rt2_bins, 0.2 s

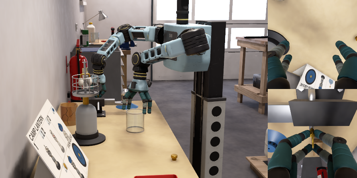R 443 -313 106, 0 -19 -98, 99 -15 3, 3, tips 18 -10 130, 19 9 131, -19 5 130, -19 -6 130. L 363 249 167, 14 10 -99, -60 80 0, 99, tips 19 58 131, 19 -57 131, -19 -57 132, -19 57 131. Base. Camera 783 1776 614, -25 -94 -22, -97 26 0

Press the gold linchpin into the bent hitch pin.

0 128 128 126 128 128 128 255 128 128 128 128 128 128 128 128 128 128 128 128 128 128 128 128 128 128 30 128 128 128 128 128 128 128 128 128 128 128 128 128 128 128
